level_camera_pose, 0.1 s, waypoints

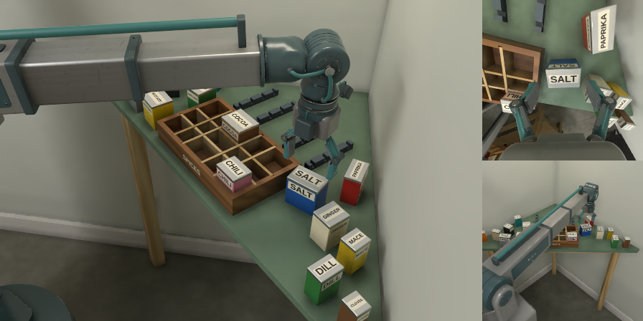R 133 604 673, 0 100 0, 79 0 -62, 82. Camera 711, 0 66 75, 100 0 0
R533651418500600500579500438082

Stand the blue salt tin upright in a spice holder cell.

R534654418500600500579500438083
